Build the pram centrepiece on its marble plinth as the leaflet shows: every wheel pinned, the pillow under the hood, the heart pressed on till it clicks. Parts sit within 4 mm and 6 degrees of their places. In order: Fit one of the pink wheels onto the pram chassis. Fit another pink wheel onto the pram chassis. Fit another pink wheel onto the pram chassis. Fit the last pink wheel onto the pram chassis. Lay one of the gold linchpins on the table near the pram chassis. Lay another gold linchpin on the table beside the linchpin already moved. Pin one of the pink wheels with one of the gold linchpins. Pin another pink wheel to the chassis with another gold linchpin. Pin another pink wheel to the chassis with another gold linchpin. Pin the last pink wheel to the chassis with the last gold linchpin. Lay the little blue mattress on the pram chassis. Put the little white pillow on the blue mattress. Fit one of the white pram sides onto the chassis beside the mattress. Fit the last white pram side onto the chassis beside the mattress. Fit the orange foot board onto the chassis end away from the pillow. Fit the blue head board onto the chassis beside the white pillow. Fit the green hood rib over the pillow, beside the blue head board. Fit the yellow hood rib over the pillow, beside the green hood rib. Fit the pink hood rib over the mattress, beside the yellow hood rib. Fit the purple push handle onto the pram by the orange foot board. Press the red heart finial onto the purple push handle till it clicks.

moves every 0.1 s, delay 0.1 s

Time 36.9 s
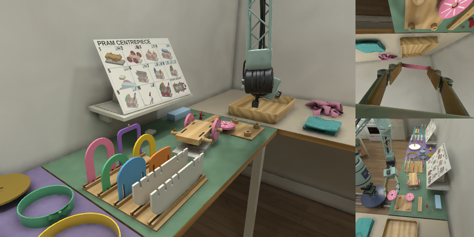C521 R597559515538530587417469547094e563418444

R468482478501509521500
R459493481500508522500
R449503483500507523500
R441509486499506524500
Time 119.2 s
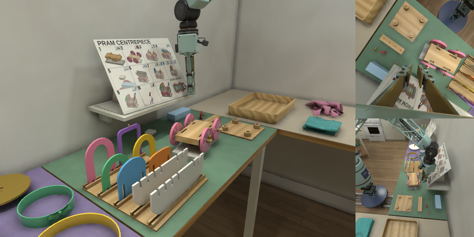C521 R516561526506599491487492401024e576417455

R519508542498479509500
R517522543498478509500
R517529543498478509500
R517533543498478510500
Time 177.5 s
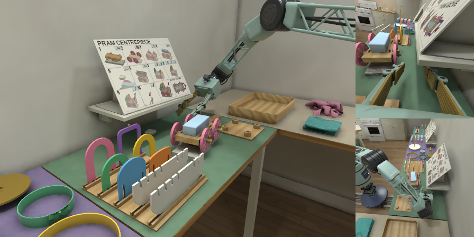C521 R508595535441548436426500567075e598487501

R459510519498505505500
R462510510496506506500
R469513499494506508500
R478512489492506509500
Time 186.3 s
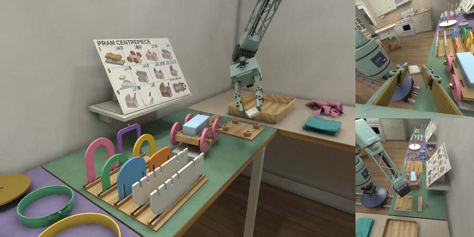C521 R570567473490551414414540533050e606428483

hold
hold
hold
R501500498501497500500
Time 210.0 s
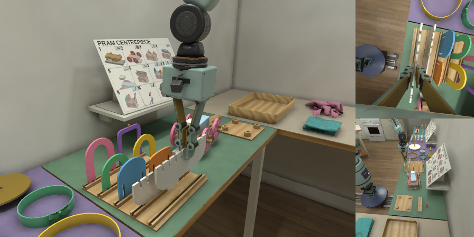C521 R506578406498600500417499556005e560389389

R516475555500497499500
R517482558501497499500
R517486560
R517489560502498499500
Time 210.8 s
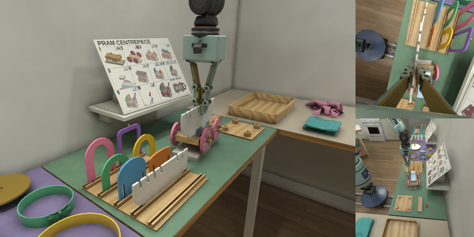C521 R521561453499600498413500550005e580383413

R518510551502498499500
R515513542
R513513532503499499500
R509515522
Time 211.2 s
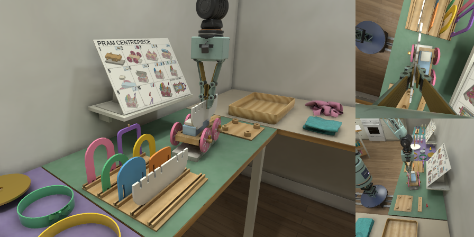C521 R529564475499600497412501547005e584388426

R505517514
R502515507
R501512503
R500506500
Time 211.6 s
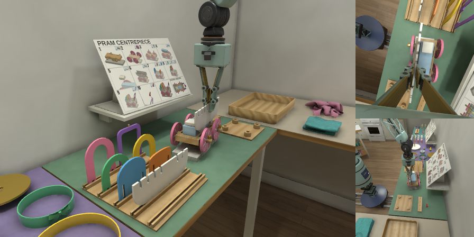C521 R531570482500600499412500547005e583392432

hold
hold
hold
hold
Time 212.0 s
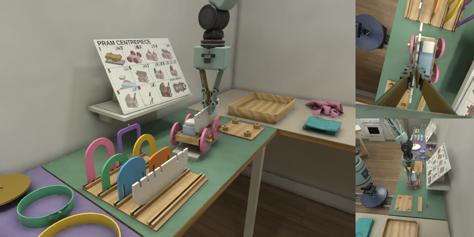C521 R531572482500600500412500547005e582393432

R500501500
R499502500499499500500
R498503500
R499504501
R500505500
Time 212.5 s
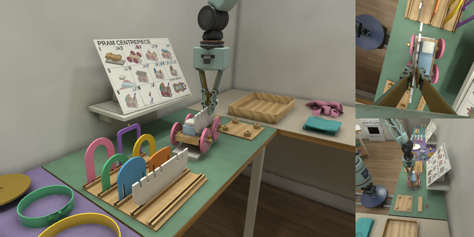C521 R531572482500600499411500546005e582393433

R501506500
R500506500
R500506500
R500505500
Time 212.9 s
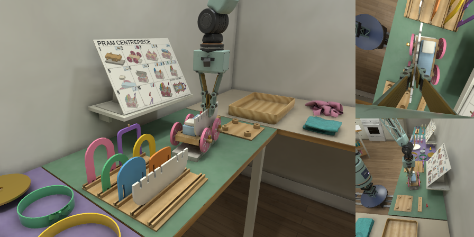C521 R531575482500600499411500546005e581395434

R500505500
R500504500
hold
R500500500
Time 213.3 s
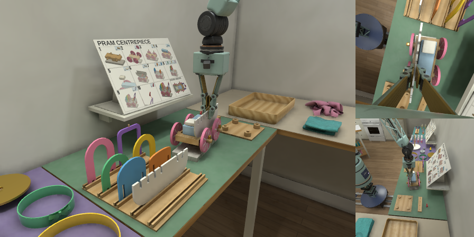C521 R531577482500600499411500546005e580396435

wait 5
R500500500500500500514
R500500500500500500509
hold
hold
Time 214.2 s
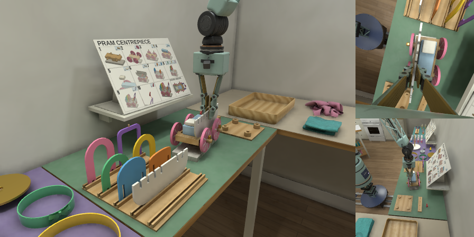C521 R531577482500600499411500546016e580396435

hold
hold
hold
hold
R500494500
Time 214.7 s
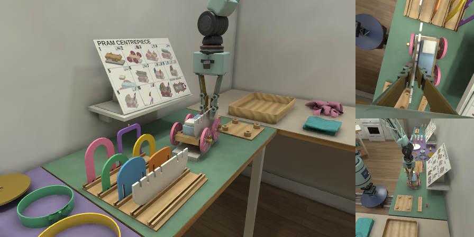C521 R531577482500600499411500546015e580396435

R500487500
R500479500
R500477499500500500517
R498479497
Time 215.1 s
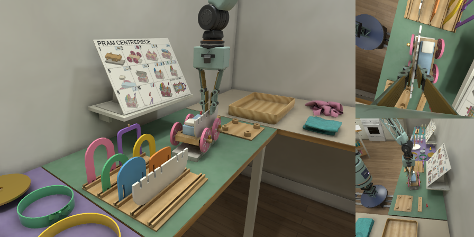C521 R531571482500600500411500546015e582393433

R496483492500501499500
R492490484
R487495475
R480498462500501500500
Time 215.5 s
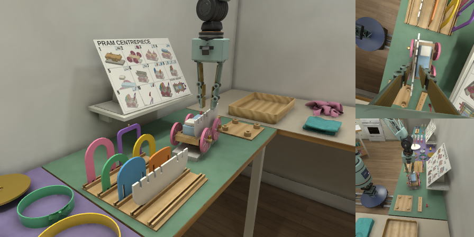C521 R529564477500600500412500547032e584389428

R475498453500502500500
R472499446500503500500
R472502444
R471506444499502500500
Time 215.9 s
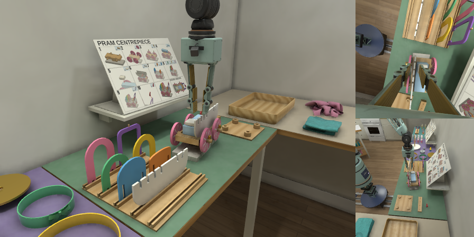C521 R518564457501600501413500550032e578386416

R471509444498503500500
R472513445498503501500
R472517446499503501500
R472518446499502501500
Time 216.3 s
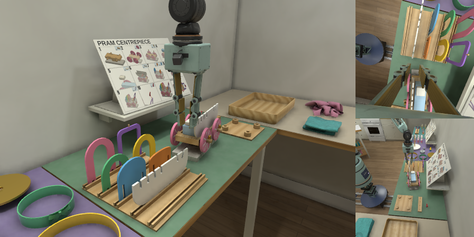C521 R505568434501600501416500553032e568388403

R473518448498502501500
R478516455498502501500
R481515463498502501500
R485515473
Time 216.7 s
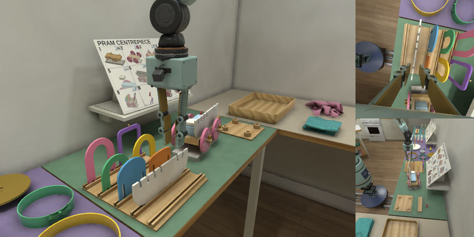C521 R495575413502600502417501556032e557393392

R490517482
R495516491499501502500
R498512497
R500506500499500501500
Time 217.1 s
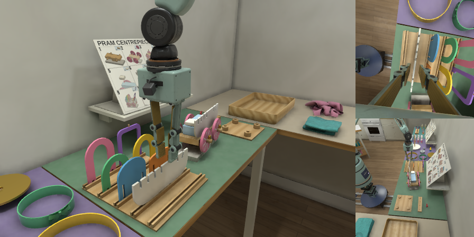C521 R491582406501600501418500558032e551397387

hold
hold
hold
hold
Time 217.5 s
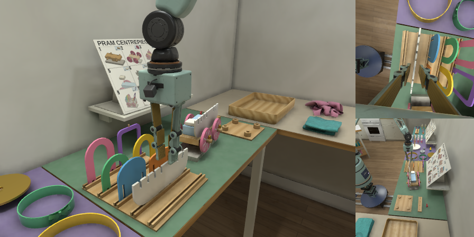C521 R491583406501600501418500557032e550398388

R500503500
R500507500
R500512500499500501500
R500515501
R500516501
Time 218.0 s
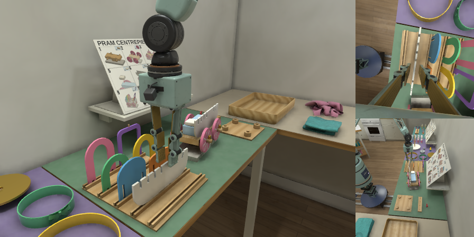C521 R491586406500600500418500557032e549400389

R501516500
R501513500
R500508500
R500504500
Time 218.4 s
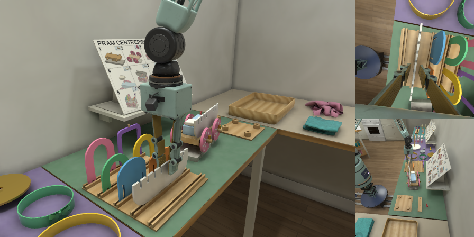C521 R491592407500600500418500557032e545404390

hold
hold
R500500500500500500468
hold
hold
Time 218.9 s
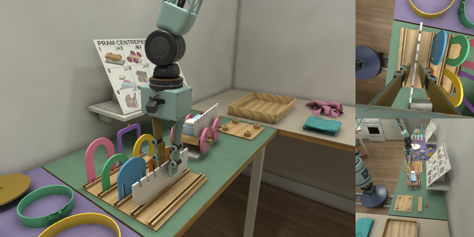C521 R491593407500600500418500557032e545405391

hold
hold
hold
hold
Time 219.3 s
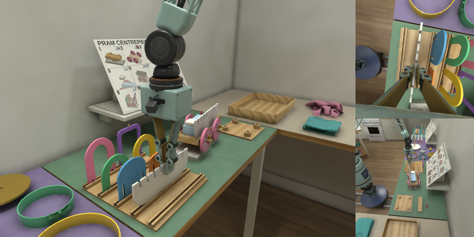C521 R491593407500600500418500557005e545405391

hold
R500494500
R500487500
R500481501
R501478505
